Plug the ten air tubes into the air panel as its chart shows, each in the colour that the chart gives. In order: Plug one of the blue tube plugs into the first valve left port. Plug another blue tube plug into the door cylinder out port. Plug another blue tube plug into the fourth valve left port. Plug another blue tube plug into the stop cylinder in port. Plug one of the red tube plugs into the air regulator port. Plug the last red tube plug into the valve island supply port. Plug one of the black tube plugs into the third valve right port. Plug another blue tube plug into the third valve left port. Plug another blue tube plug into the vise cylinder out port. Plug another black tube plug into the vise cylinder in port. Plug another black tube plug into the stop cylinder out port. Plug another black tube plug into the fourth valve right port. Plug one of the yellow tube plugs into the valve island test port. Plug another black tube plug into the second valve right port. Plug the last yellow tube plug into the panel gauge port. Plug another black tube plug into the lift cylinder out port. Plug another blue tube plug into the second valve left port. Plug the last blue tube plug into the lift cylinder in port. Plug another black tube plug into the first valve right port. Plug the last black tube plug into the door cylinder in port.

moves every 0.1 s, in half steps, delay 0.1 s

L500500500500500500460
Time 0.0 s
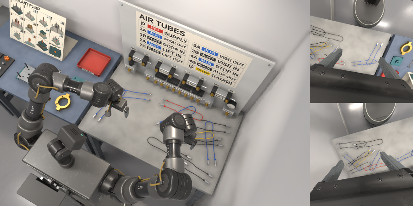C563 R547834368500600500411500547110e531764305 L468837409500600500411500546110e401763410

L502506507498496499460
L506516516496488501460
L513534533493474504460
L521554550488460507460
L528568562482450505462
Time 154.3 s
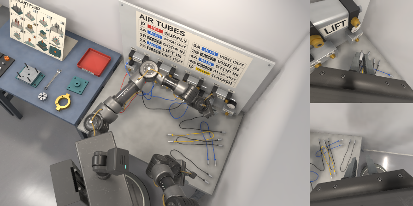C563 R557856329547588494488500401028e537764282 L603881431568573504519487403013e504818461

L411436499491522495500e403472559
L407438496491524495500e401478554
L408440494492524498500
L406440493492526498500
L406438493490526497500
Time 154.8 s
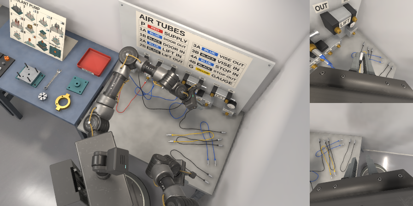C563 R557856329547588494488500401028e537764282 L579864430570570485499480402013e478814475

L404436495490524497500
L403436497490522497500
L403436497490518499500
L406436495490514499500e411504513
L409438498490512499500
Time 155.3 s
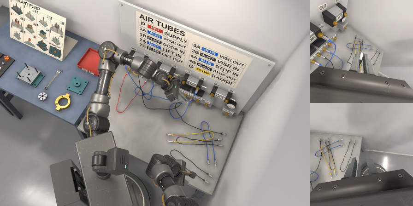C563 R557856329547588494488500401028e537764282 L554848429568566467482472406013e453816482

L410438503490510499500
L410438503490508499500
L409436498490506499500
L409436496492506500500
L409434498492506500500
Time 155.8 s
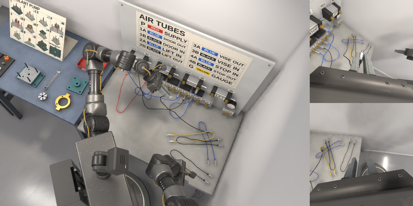C563 R557856329547588494488500401028e537764282 L530832430567561458476465410013e434821483

L409434496490506499500
L410436494490506499500
L418442497492506500500
L432452497491506502500
L449464496
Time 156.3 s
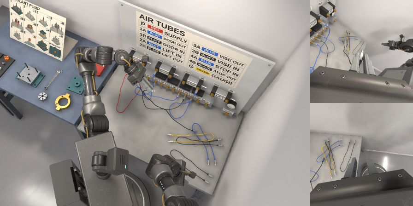C563 R557856329547588494488500401028e537764282 L508817429566557451472458414013e424825482

L468476497496504501500
L484488497
hold
L498498499
L500498500
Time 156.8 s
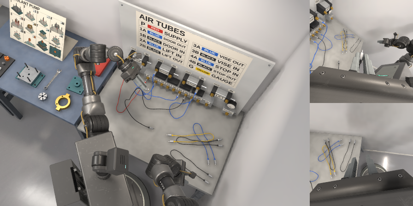C563 R557856329547588494488500401028e537764282 L504814429565556449470457415013e422826482

hold
hold
hold
hold
hold
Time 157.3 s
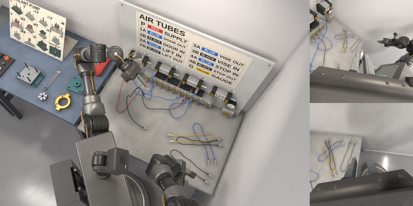C563 R557856329547588494488500401028e537764282 L504814429565556449470457415013e423826482

hold
hold
hold
hold
hold
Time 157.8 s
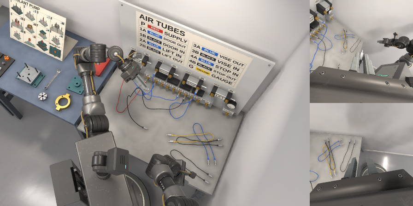C563 R557856329547588494488500401028e537764282 L504814429565556449470457415013e423826482

hold
hold
hold
hold
L512510503502492501500
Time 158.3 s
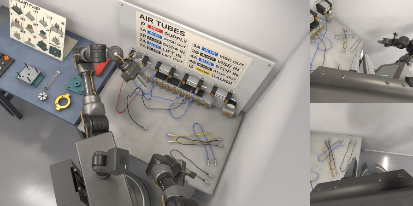C563 R557856329547588494488500401028e537764282 L504814429565556449470457415013e423826482

L529522507506484502500
L555538512512470503500e513478500
L577552516515460504500e526462497
L593564517517452505500e547446495
L599570517517448507500e574430490
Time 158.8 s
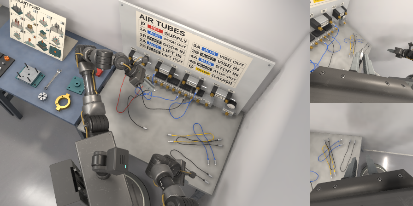C563 R557856329547588494488500401028e537764282 L519825432574562474497465406013e429818481

L601570517516448509500e597416483
L598570520516448511500e608402467
L584570527515446513500e607392448
L567570534515446513500e603392432
L549570546513444514500e600402423
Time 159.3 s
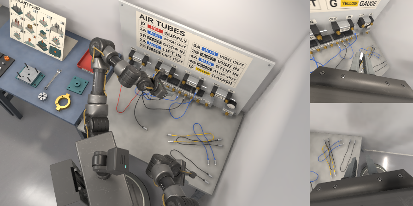C563 R557856329547588494488500401028e537764282 L543844439568571517543480412013e455794471

L536572556512442516500e603420420
L530574561509442517500e611444420
L533572560507444519500e618476430
L533572558503448518500e612494437
L532566555502454515500e597506447
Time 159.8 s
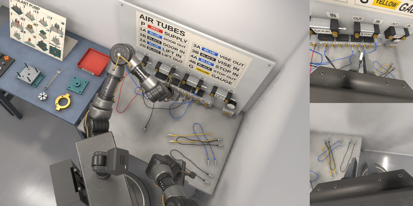C563 R557856329547588494488500401028e537764282 L552863453539577550582495443013e483782453

L527552552501470511500e567518472
L520540545500484506500
L512528537
L507518525
L503510511500498500500
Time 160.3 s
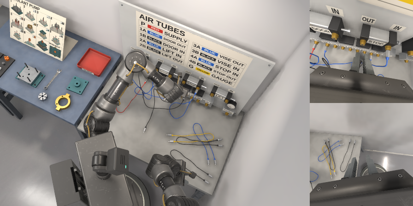C563 R557856329547588494488500401028e537764282 L557873464527579555590500456011e492787451

hold
hold
hold
hold
L501500504
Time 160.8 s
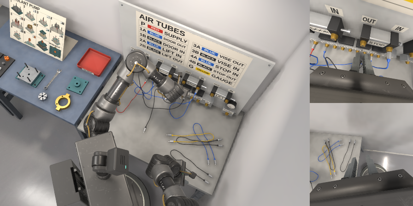C563 R557856329547588494488500401028e537764282 L557873464527579555590500456011e493788451

L502500509
L504500514
L505500518
L506500521
L508502521
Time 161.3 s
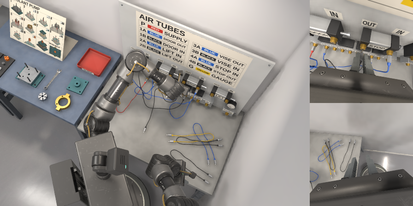C563 R557856329547588494488500401028e537764282 L558873468527579555590500456011e492789453

L508502521502500499500
L506502521
hold
hold
L498504506
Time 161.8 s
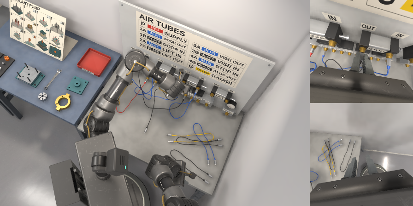C563 R557856329547588494488500401028e537764282 L559873469527579554590500456011e492790454

L496504499
hold
hold
L496502499
hold
L496502499499500502517
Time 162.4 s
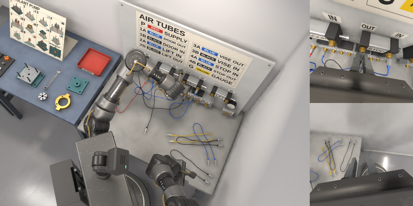C563 R557856329547588494488500401028e537764282 L559873469528578556590499456011e492789453

hold
hold
L496502499
L499500498
L496492493
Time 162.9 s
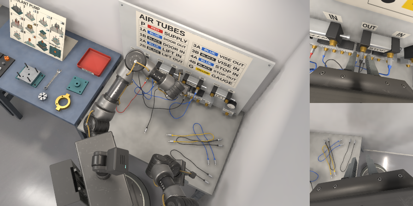C563 R557856329547588494488500401028e537764282 L558873469527579556590500456028e492790453

L492482485
L486472471498504501500
L478470460498510501500
L471480458495524503500
L468496459490540505500e437492531
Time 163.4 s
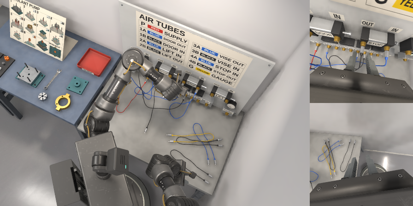C563 R557856329547588494488500401028e537764282 L554868461531580552586500448028e486785453

L466510461487552509500e427510550
L466518461488556511500e431538565
L468522459488558513500e437550565
L468524459490560514500e442550554
L468524459492560514500e452552549
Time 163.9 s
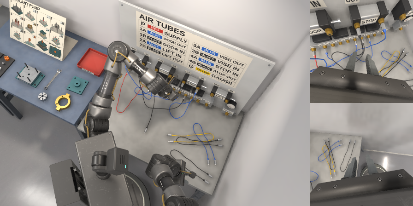C563 R557856329547588494488500401028e537764282 L545872451542588525550500414028e469793467

L468522459494558515500e463548541
L468522459495560517500
L469520462496560515500
L470520466498558514500
L471520473499558510500
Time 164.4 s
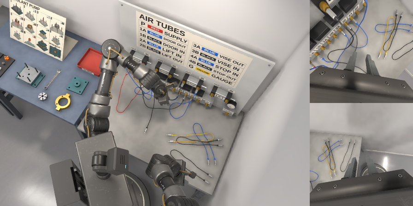C563 R557856329547588494488500401028e537764282 L537878441536593500499500400028e462802475

L472522481500560506500
L472522488499562502500e473526515
L475522493500562500500e477532516
L474522495500560500500e485542516
L474526495500560500500
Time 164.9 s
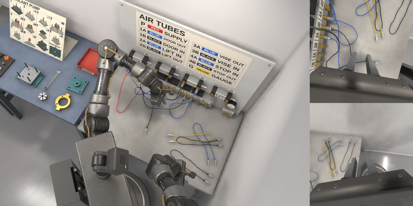C563 R557856329547588494488500401028e537764282 L530883437528594483446500416028e457810479

L474526495500562500500
L476526491498560499500
L474528488496560499500
L472530483493560496500
L470534481487558494500e494522507
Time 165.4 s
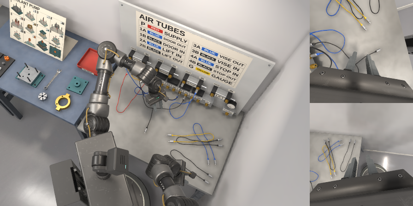C563 R557856329547588494488500401028e537764282 L523891435516593468410500456028e455817482

L467538476483558495500e497532510
L466542473480556496500e508540509
L467544471478556498500e517536507
L469544472477556500500e534522499
L469548472479556502500e549516496
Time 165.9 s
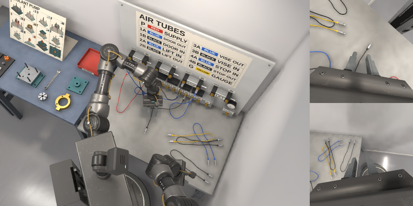C563 R557856329547588494488500401028e537764282 L514902428496585448400500507028e458825483

L471552477480550503500e557516492
L481548486484536504500
L489538495489524503500
L496520499
L498506499498504499500
